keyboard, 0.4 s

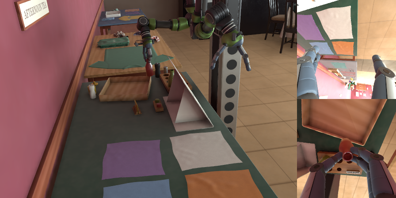R -39 549 1777, 0 100 0, -33 0 95, 15, tips 0 -16 145, 12 17 147, -12 14 146. L 318 400 1121, -14 89 -44, 99 9 -12, 126, tips 0 75 145, 12 -74 147, -12 -74 147. Base. Camera 743, -3 42 90, 100 7 0

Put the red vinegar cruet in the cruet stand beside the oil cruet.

R> d67 f4 s8 q11 x15
